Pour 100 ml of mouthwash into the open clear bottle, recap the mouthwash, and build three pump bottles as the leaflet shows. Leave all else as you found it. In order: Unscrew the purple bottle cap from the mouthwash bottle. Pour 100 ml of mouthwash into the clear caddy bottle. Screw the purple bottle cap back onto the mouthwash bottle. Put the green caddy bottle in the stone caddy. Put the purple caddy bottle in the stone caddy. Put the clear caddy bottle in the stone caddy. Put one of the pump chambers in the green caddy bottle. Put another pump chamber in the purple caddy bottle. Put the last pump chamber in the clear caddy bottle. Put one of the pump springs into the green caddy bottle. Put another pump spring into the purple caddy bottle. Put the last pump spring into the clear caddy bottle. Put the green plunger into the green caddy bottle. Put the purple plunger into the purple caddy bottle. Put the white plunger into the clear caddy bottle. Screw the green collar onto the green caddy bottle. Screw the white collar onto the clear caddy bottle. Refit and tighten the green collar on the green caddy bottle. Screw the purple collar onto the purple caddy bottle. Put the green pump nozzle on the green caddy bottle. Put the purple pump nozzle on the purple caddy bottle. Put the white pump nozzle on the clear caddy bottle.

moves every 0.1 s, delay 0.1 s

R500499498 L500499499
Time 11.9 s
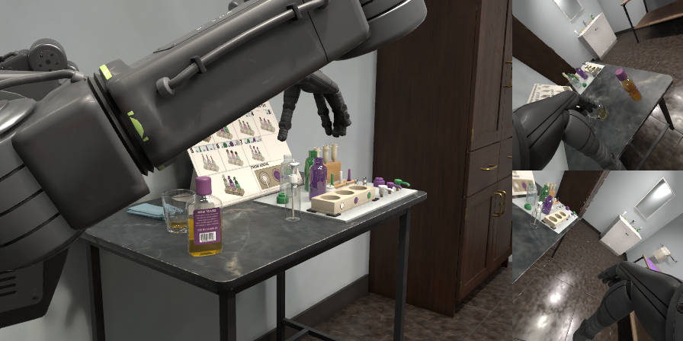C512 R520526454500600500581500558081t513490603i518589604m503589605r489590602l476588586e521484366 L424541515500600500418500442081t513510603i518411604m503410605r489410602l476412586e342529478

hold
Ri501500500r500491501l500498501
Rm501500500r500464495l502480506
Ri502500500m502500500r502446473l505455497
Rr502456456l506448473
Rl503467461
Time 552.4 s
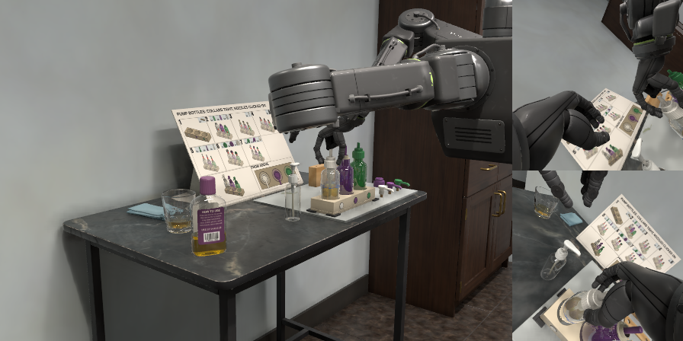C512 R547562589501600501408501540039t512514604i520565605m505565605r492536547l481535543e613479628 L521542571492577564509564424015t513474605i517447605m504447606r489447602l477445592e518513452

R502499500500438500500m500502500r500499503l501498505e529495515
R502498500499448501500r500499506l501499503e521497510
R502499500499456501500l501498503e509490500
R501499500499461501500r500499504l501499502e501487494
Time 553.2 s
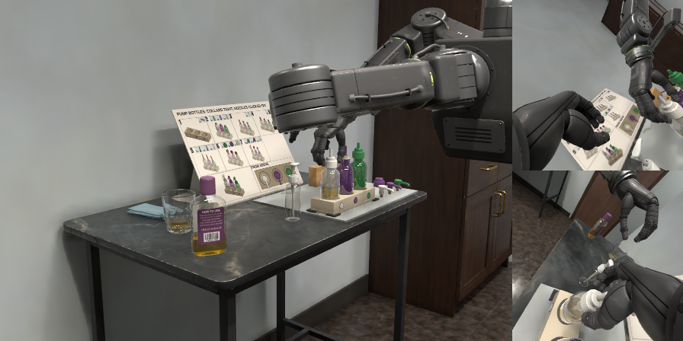C512 R547562589501600501418501442043t512511604i520567605m505567605r492534555l482532549e622483635 L520542570492577564509564424015t513474605i517447605m504447606r489447602l477445592e518513451

R503500501499454500500
R503499500499445500500
R502499499498452501500
R502499499498469501500
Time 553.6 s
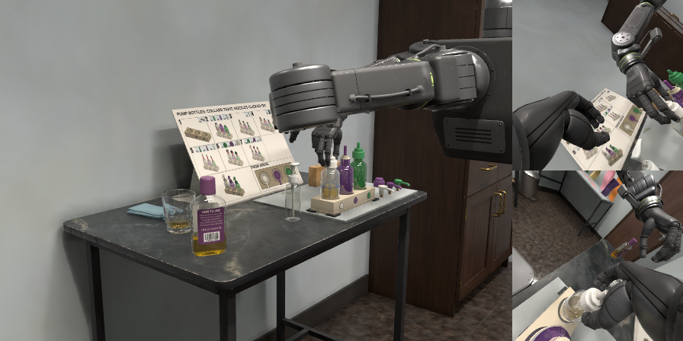C512 R548562589501600501458501409043t512511604i520567605m505567605r492534555l482533550e621501639 L521542571492577564509564424015t513474605i517447605m504447606r489447602l477445592e518513451

hold
hold
hold
hold
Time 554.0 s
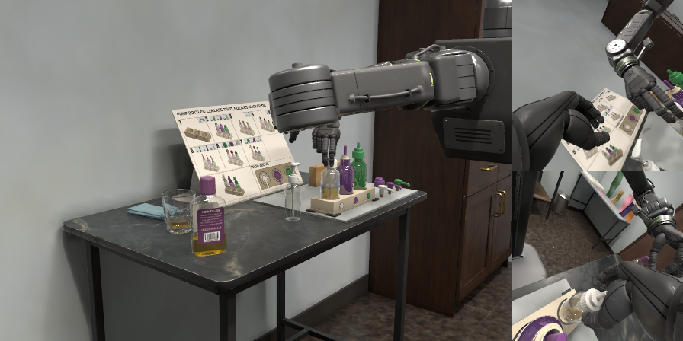C512 R548562589500600500470500405043t512511604i520567605m505567605r492534555l482533550e620504638 L521542571492577564509564424015t513474605i517447605m504447606r489447602l477445592e518513451

hold
hold
hold
hold
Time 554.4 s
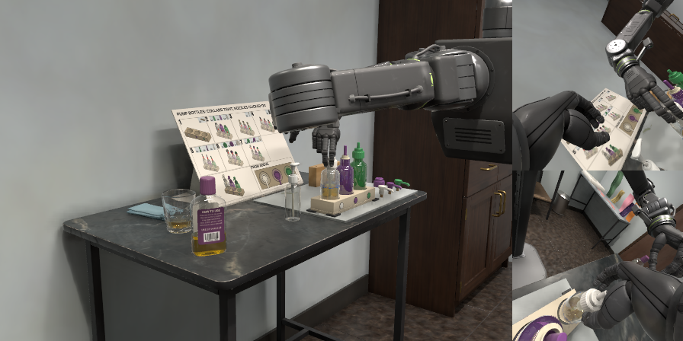C512 R548562589500600500470500405043t512511604i520567605m505567605r492534555l482533550e620504638 L521542571492577564509564424015t513474605i517447605m504447606r489447602l477445592e518513451

hold
hold
hold
hold
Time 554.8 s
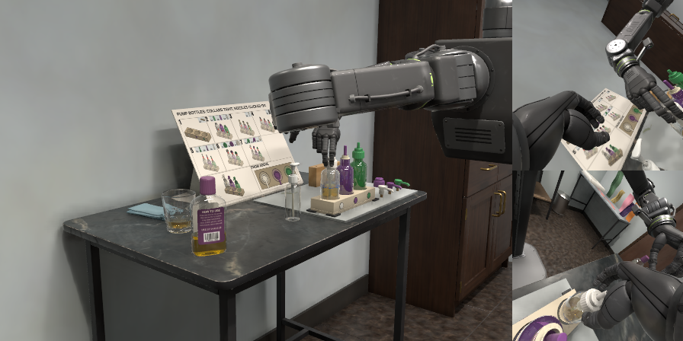C512 R548562589500600500470500405043t512511604i520567605m505567605r492534555l482533550e620504638 L521542571492577564509564424015t513474605i517447605m504447606r489447602l477445592e518513451

hold
Rt500502500i500498500m500498500
R502499500t500508500i500492500m500495500
Rt500510500i500495500m500495500
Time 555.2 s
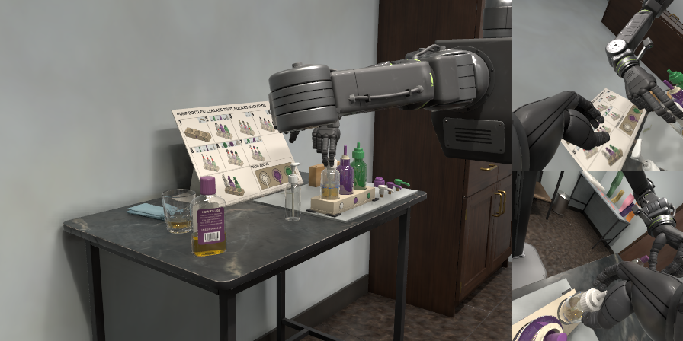C512 R548562589500600500470500405039t512513604i520565605m505565605r492534555l482533550e620504638 L521542571492577564509564424015t513474605i517447605m504447606r489447602l477445592e518513451

Rt500505500i500495500m500495500
R502501500t500503500i500496500m500495500
R501502500t500499500i500499500m500499500
R501504500t502521494i499491498m500491497r500500499l500500499
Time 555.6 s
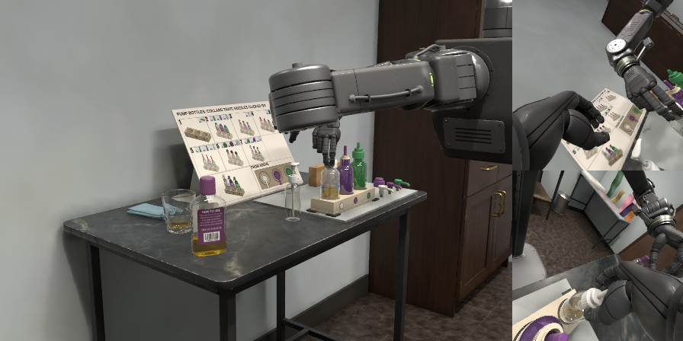C512 R548562589500600500470500405030t512517605i520560605m505560605r492534555l482533550e620504638 L521542571492577564509564424015t513474605i517447605m504447606r489447602l477445592e518513451

R501505500500501500500t505541481i498482494m500482492r500500497l500500498
R501505500500511500500t508549468i497474489m499476487l501500498
R501504500500523500500t507547470i496474489m499475487l501501498e511486504
R501504501501541500500i493475490m497473487r500500498l501501498
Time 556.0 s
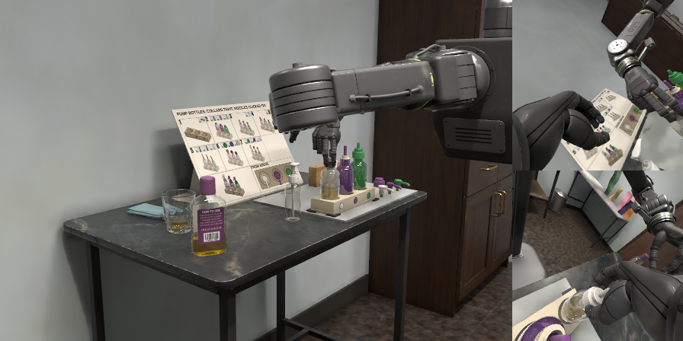C512 R548563589500600500461500408022t512523603i528553603m507561605r492534553l483533548e621503639 L521542571492577564509564424015t513474605i517447605m504447606r489447602l477445592e518513451

R501503500501554500500t508542476i490483494m497476490r500500498e508444494
R501503500500555501500t509535483i491491497m499478492r500500498l500500498
R502503500499550501500t510528488i492494498m499482494r500500498l500500498e493440479
R502504500498544501500t507520493i494495498m503486496r500500498e496473490
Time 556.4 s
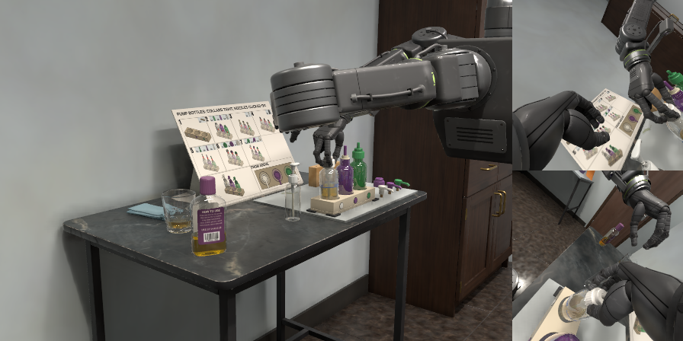C512 R548563589500600502417502444022t512524603i523555604m502561605r492534550l482533545e623484636 L521542570492577564509564424015t513474605i517447605m504447606r489447602l477445592e518513452

R502505500498546500500t504511497i496496499m503491498r500500498l500500498e501510504
R501504501499555501500t501506499i496496499m503493499r500501498e496531508
R500503502500564502500t499508499l500501499e485533503
R499502502501570503500t499514497i497491498m501490498e469521490
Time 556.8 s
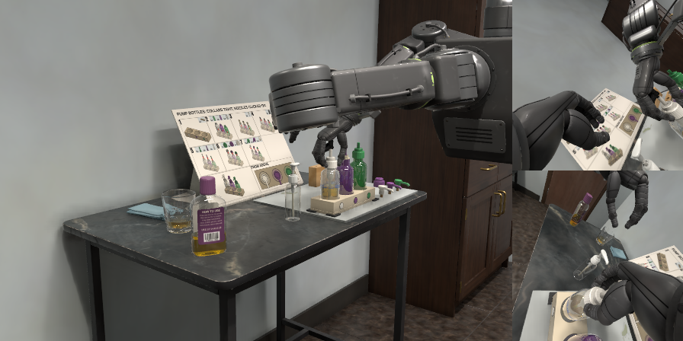C512 R548563589503600500400503497026t515521604i520558605m505560605r492535548l482534543e622488637 L521542571492577564509564424015t513474605i517447605m504447606r489447602l477445592e518513452

R499501501501572503500t501524492i498488497m500486496r499501499e455499474
R500502500501572502500t504536483i498482494m500481492l500501500e445475455
R501502500502560502500i498483494e451467452
R502501501502539501500t504534485i497485495m500482493
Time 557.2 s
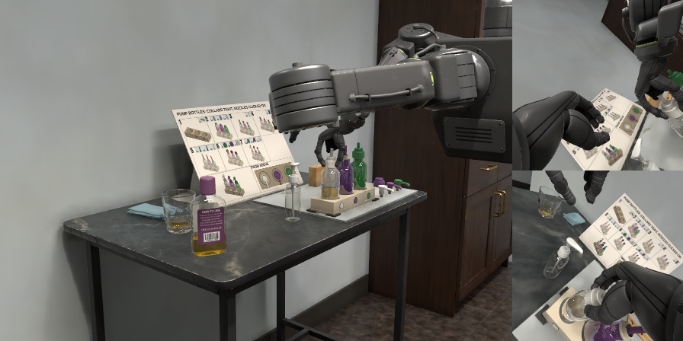C512 R548564589501600499426501567023t514522604i521556605m506560605r491535547l482535543e607484626 L520542571492577564509564424015t513474605i517447605m504447606r489447602l477445592e518513452

Rt503531487i497486495m499484494r500501499
Rt502525491i497489497m499487496
Rt501520494i498492498m500489497
R501501500501501500500t501516496i499494499m501491498
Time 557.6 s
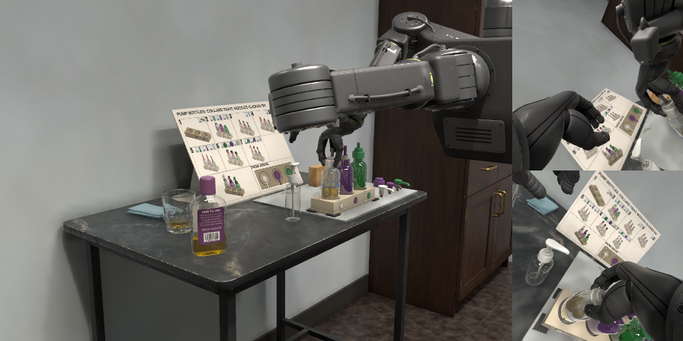C512 R548563589500600500438500578024t513522604i520557605m504560605r491536547l482535543e604481622 L521542571492577564509564424015t513474605i517447605m504447606r489447602l477445592e518513452

R501502500t500513497i499495499m501492498
Rt500510497i499496499m501494498
Rt499508498i499497499m500495498
Rt500511497i499496499m500493498
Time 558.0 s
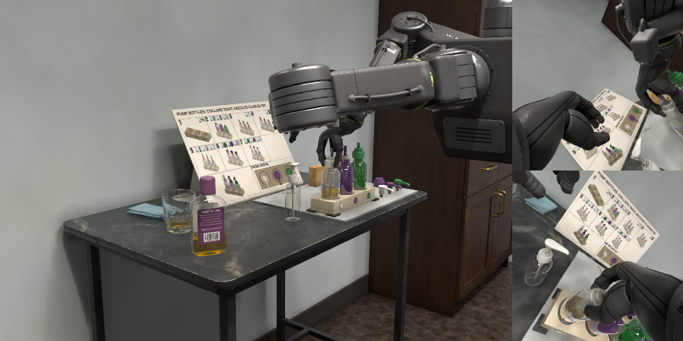C512 R548564589500600501438500579026t513520604i520557605m505560605r491536547l482535543e604481621 L521542570492577564509564424015t513474605i517447605m504447606r489447602l477445592e518513452

Rt500519495i499492498m500489497r500500501
Rt502531488i498486496m500483494
Rt505541478i497479492m499477490
R501499500t502525491i498489496m499487495e499497498
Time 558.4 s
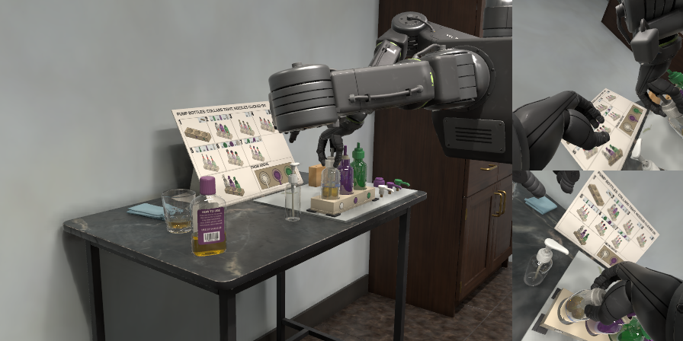C512 R548564589500600501438500579024t513522604i520556605m505560605r491536548l482535543e604481621 L521542570492577564509564424015t513474605i517447605m504447606r489447602l477445592e518513452

R501496500t500501500i500499500m500499500r500500499e500491495
R501494500500497500500t500498500i500502500m501501500e503488497
R501494500500491500500t500497500i500502500m501502500e506490500
R501495500500478500500t500498500i500503500m501502500e514493509
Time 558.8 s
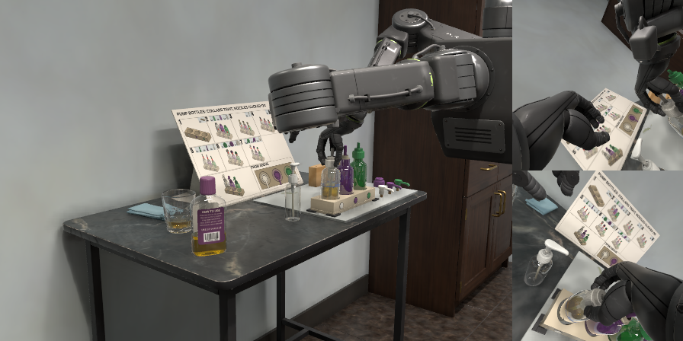C512 R548562590500600501436500577029t513519604i520558605m505562605r491536547l482535543e604478621 L520542571492577564509564424015t513474605i517447605m504447606r489447602l477445592e518513452

R502498500500459500500t500498500i500503500m500502500e526495520
R502499500500443500500t500494500i500507500m500506500r500499502l500500501
R502500500500433500500t500494500i500507500m500504500r500497503l501497503e540496526
R502499500499432500500r500498505l501498504e536496521
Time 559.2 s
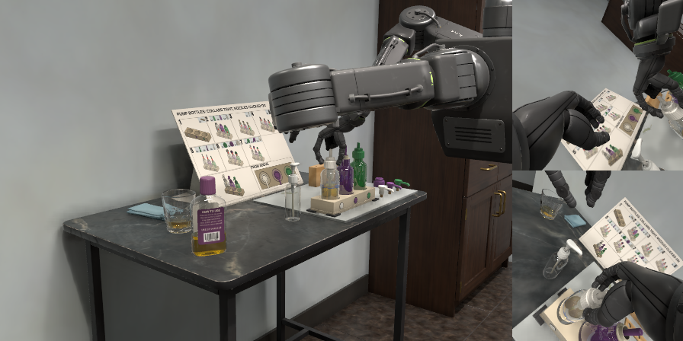C512 R548562589501600501406501534039t513514604i520565605m505567605r492535549l482534544e613477627 L521542571492577564509564424015t513474605i517447605m504447606r489447602l477445592e518512452

R503499499499437500500r500499503l500499502e528497515
R503499498499443500500r500500502l500500502
R500498499499452502500r500500502e508497503
R498497501499460503500e512521516
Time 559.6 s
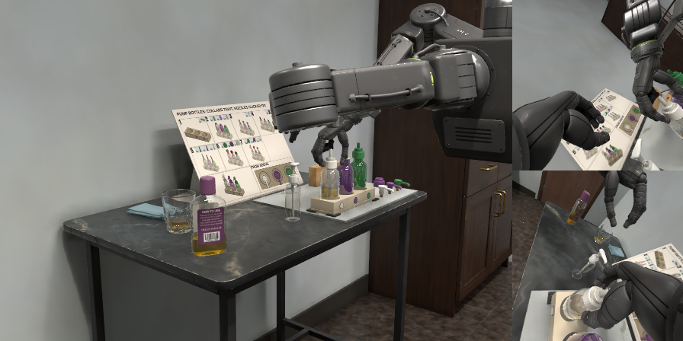C512 R549563589503600501405503469042t513512604i520567605m505567605r492534552l482533547e619474630 L521542571492577564509564424015t513474605i517447605m504447606r489447602l477445592e518512451

R498497501499467502500r500500502l500500501e516544527
R500498501499471501500r500500502l500500501e516554528
R502499501499472500500l500500501
R502500500499468500500l500500501e506554516
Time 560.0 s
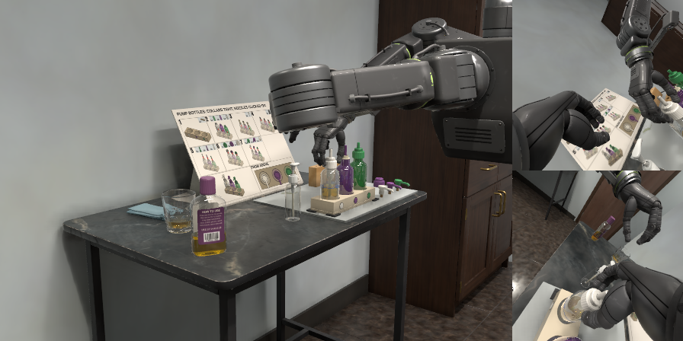C512 R548562589501600501421501439042t513512604i520567605m505567605r492534555l482533549e624488638 L521542571492577564509564424015t513474605i517447605m504447606r489447602l477445592e518513451

R502500500500456500500r500500501l500500501
R502500500499449500500
R502499500498459501500l501500501
R502499499
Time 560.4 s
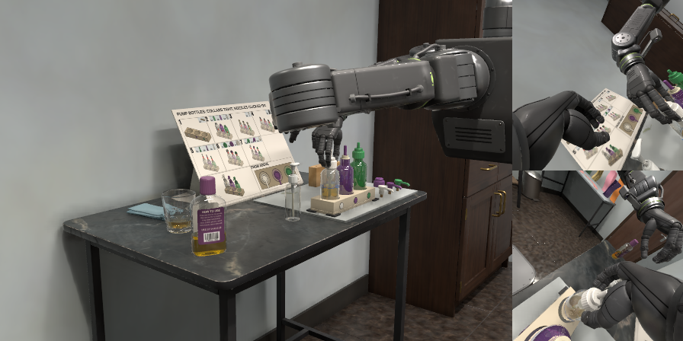C512 R548562589501600501458501409043t513512604i520567605m505567605r492534556l482533550e622503639 L520542571492577564509564424015t513474605i517447605m504447606r489447602l477445592e518513451

hold
hold
hold
hold
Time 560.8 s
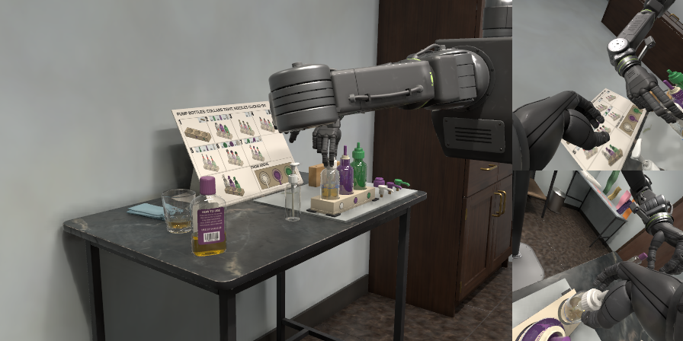C512 R548562589500600500466500406043t513512604i520567605m505567605r492534556l482533550e621505639 L521542571492577564509564424015t513474605i517447605m504447606r489447602l477445592e518513451

hold
hold
hold
hold
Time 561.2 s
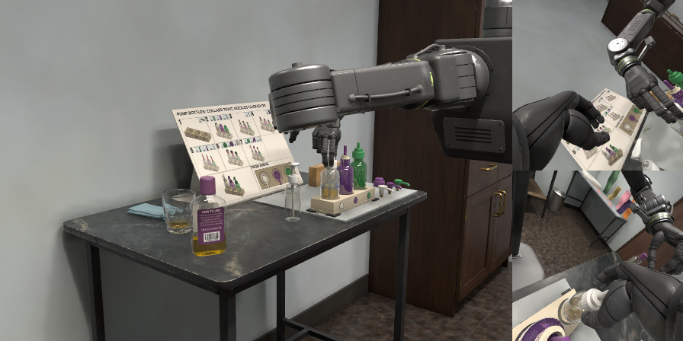C512 R548562589500600500466500406043t513512604i520567605m505567605r492534556l482533550e621505639 L521542571492577564509564424015t513474605i517447605m504447606r489447602l477445592e518513451

hold
hold
hold
hold
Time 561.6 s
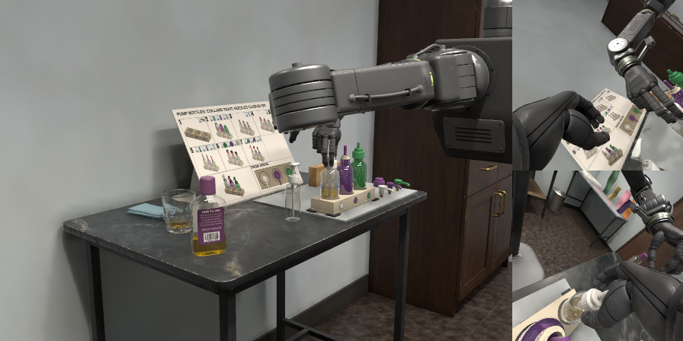C512 R548562589500600500466500406043t513512604i520567605m505567605r492534556l482533550e621505639 L521542571492577564509564424015t513474605i517447605m504447606r489447602l477445592e518513451

Rt499501500m500499500
Rt499505500i500494500m500495500
R500499499501500500500i500490500
Rt500505500i500495500m500495500
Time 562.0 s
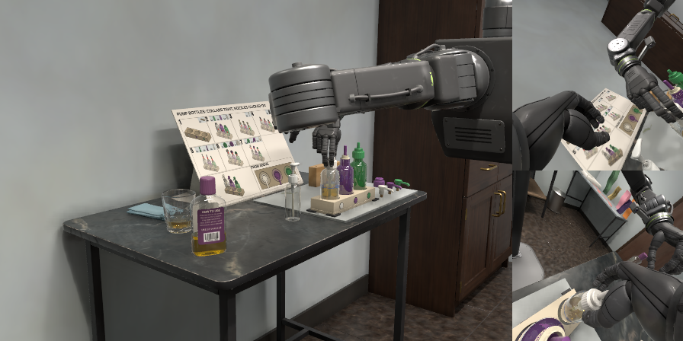C512 R548562589500600500466500406035t512515604i520562605m505563605r492534556l482533550e621505639 L521542571492577564509564424015t513474605i517447605m504447606r489447602l477445592e518513451

Rt500504500i500496500m500495500
R501501500500500500500t500504500i500498500m500495500
R501502500t500499500i499500500m500499500
R502504500t502520495i499491498m500491497r500500499l500500499
